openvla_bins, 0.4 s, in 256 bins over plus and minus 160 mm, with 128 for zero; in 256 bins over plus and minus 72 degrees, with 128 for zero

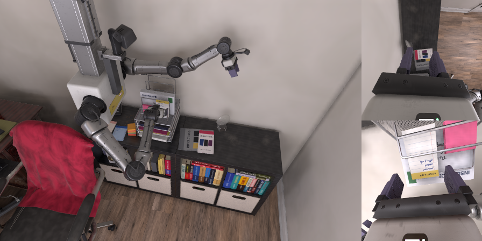R -141 -69 1461, 18 -24 95, -97 -17 14, 94. L 313 -279 1293, 45 72 52, -36 69 -64, 40. Base. Camera 2090, 1 -68 -73

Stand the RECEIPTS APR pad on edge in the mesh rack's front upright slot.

117 152 77 128 128 128 255 128 128 128 128 128 128 108 128 128 128
